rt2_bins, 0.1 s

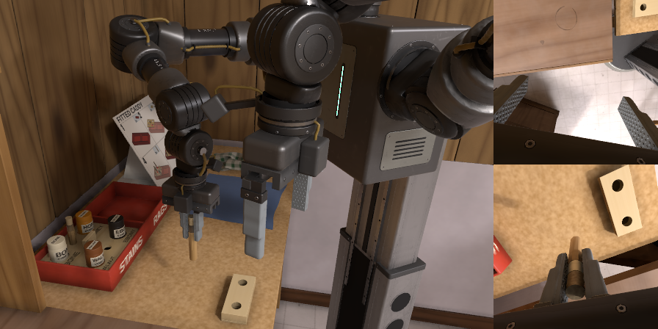R 389 -38 179, 0 0 -100, -74 68 1, 17. L 371 310 419, 0 0 -100, -81 -59 0, 110. Base. Camera 572 669 683, -36 -83 -42, -92 38 3

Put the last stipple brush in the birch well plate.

0 142 111 128 127 127 132 255 128 128 128 128 128 128 0 128 128 128
